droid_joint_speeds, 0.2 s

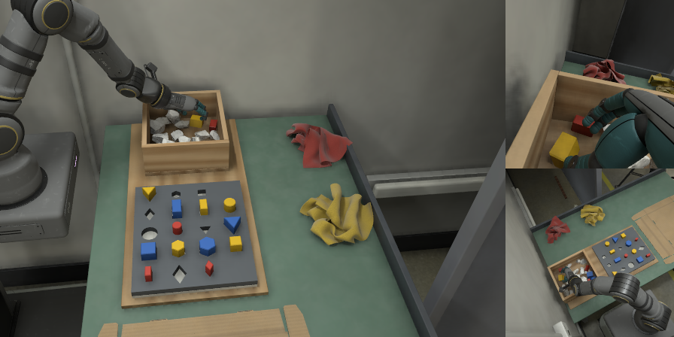R joints -34 31 6 120 57 -31 7, 476 275 72, 27 44 -85, 91 -40 8, 39, tips 13 13 105, 18 65 105, 4 66 105. Torso joints 504. Base. Camera 421 -851 897, 15 72 -67, 99 -16 5

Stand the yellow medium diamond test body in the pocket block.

[0.01, 0.12, 0.01, -0.08, -0.06, -0.03, 0.05, 0.51, 0.000, 0.000, 0.000, 0.000, 0.000, 0.000, 0.000, 0.000, 0.000, 0.000, 0.000, 0.000, 0.00]
